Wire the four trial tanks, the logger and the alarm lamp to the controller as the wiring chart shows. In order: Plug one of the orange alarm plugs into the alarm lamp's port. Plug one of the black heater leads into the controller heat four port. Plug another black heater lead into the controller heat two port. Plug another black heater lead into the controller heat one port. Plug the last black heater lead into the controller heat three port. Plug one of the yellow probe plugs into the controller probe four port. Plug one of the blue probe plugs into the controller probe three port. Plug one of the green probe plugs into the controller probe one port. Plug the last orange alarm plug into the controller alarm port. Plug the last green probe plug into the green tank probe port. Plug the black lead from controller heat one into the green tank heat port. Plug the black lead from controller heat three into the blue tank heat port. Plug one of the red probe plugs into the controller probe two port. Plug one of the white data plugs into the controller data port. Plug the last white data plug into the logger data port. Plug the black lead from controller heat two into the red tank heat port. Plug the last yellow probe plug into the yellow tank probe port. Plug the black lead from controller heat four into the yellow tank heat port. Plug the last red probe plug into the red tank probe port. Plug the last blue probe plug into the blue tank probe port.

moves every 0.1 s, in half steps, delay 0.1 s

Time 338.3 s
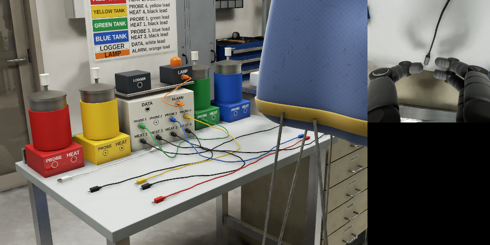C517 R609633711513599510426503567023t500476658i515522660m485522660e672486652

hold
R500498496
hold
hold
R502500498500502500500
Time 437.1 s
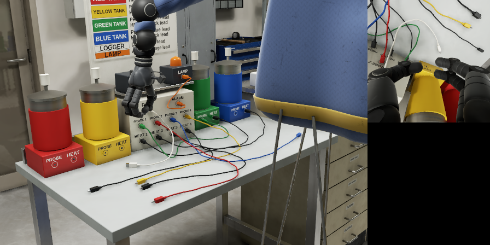C517 R459602612490599503456498410025t500475658i515523660m485523660e561475653

R483580454502470490500e431540465
R485578464502470490500
R489570474502472492500
R498560484502480494500
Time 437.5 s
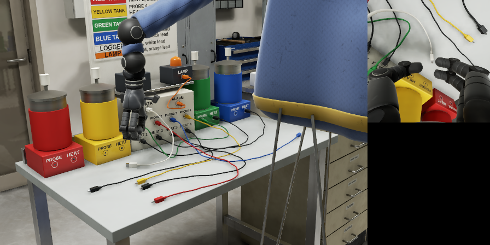C517 R456619604498600503477502403025t500475658i515523660m485523660e545483645

R500548492502488496500
R504542496502494498500
R504536496500496500500
R502530496500498500500
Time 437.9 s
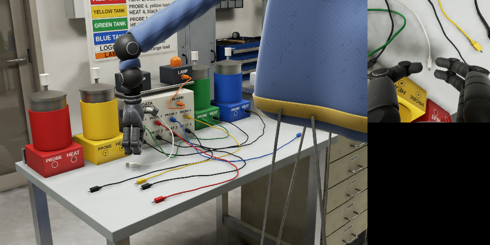C517 R456630603500600503485503401025t500475658i515523660m485523660e540490641

R502522498502498500500e492514494
R502514498
R502506498500498500500
R500500498
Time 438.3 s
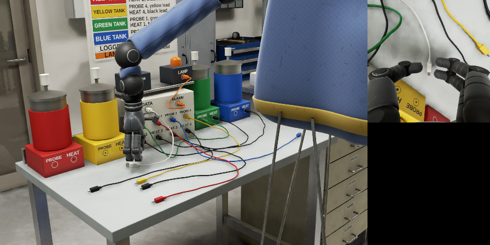C517 R456635602501600504487504401025t500475658i515523660m485523660e539493640

hold
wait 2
R500500498
R500506498
R500510498
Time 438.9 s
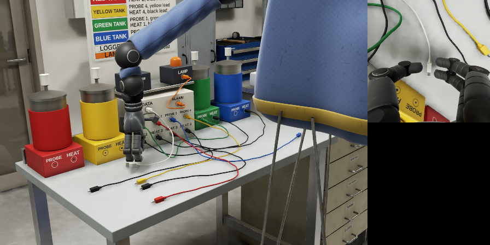C517 R456636603501600504487504401025t500475658i515523660m485523660e539493640

R500512498
R500512498
R500514498
R500512496
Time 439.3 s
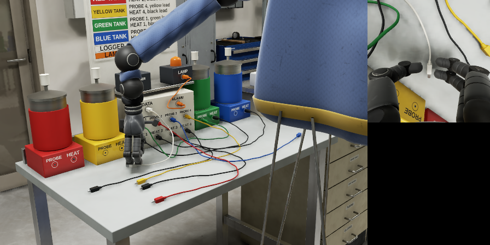C517 R456639603501600504487504401025t500475658i515523660m485523660e538495640

R500510496
R500506498
R500504498
hold
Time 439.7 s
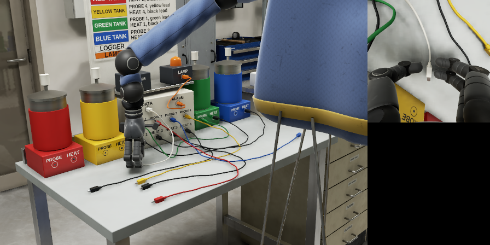C517 R456641603501600503488504401025t500475658i515523660m485523660e538497639

R500498496
hold
R500498498
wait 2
R500498498
R502500500
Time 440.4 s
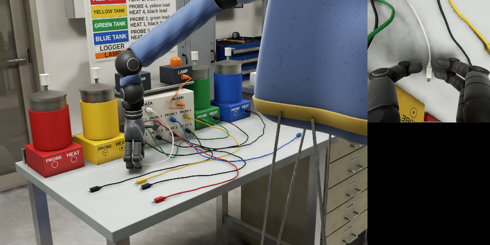C517 R456642603501600504487504401025t500475658i515523660m485523660e538498639

R502500502
R500498502
R500496504
R500494504
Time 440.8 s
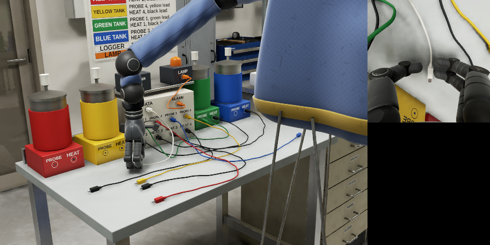C517 R456642603501600503487504401025t500475658i515523660m485523660e538498639

R502492504
R502490504
R502492504
R500494504
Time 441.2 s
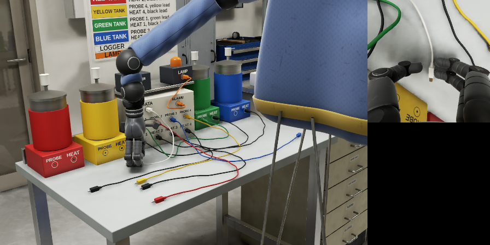C517 R456641605501600504487504401025t500475658i515523660m485523660e539497640

R500494504
R502492504
R502494504
R502494504e498496498
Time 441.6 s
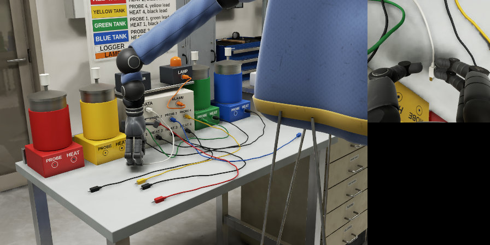C517 R456640606501600504487504401025t500475658i515523660m485523660e540497640

R500494504
R500494504
R502496504
R502494504
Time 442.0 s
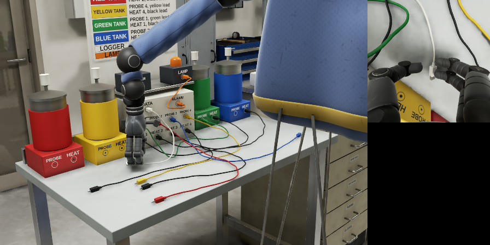C517 R457640608501600504487504401025t500475658i515523660m485523660e540495640

R502496504
R502496504
R502496504
R500496502
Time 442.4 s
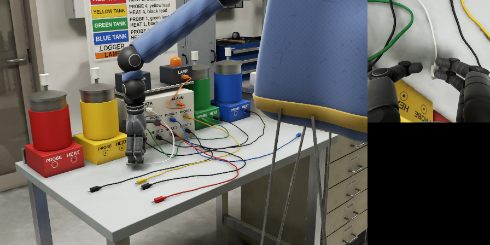C517 R457639609501600504487504401025t500475658i515523660m485523660e541495641

R500498502
hold
hold
hold
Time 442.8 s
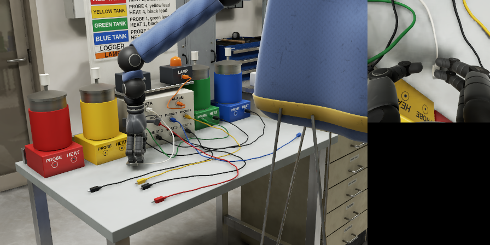C517 R457640610501600503487504401025t500475658i515523660m485523660e541495641

hold
R500498500
R500498502
R502498502
R502498502
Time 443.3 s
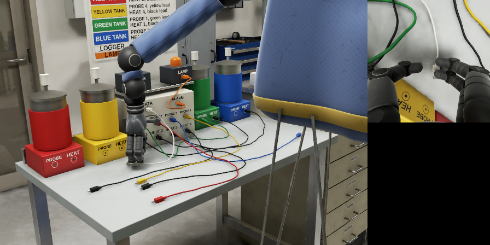C517 R457640611501600504487504401025t500475658i515523660m485523660e541495641

R500498502
R500498502
R500500502
hold
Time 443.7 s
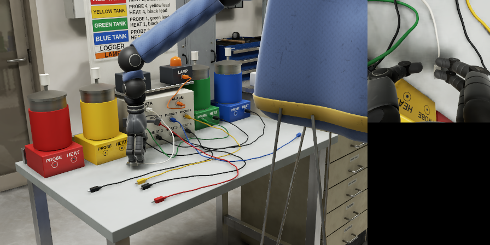C517 R457640611501600503487504401025t500475658i515523660m485523660e542495642

hold
R502498498
hold
R500498498
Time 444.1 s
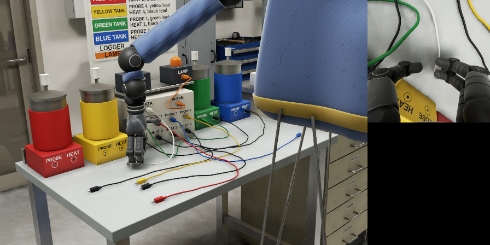C517 R457640612501600504487504401025t500475658i515523660m485523660e542495642

hold
hold
hold
R500496498
hold
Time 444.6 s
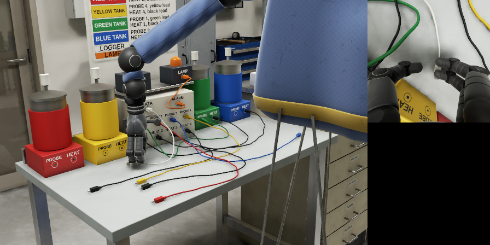C517 R457640612501600504487504401025t500475658i515523660m485523660e542495642

R500494498
hold
R500494498
R502494496
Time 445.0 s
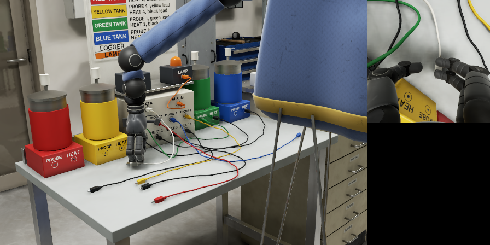C517 R457640612501600504487504401025t500475658i515523660m485523660e542495642

R502492496
hold
R500494498
hold
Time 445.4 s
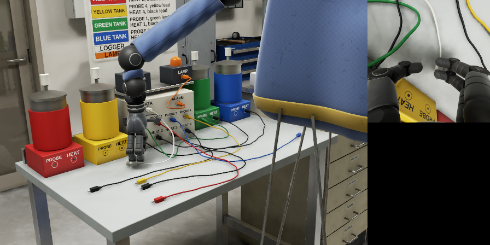C517 R457639612501600504487504401025t500475658i515523660m485523660e542495642

R500496498
hold
hold
R500496496
R500494492
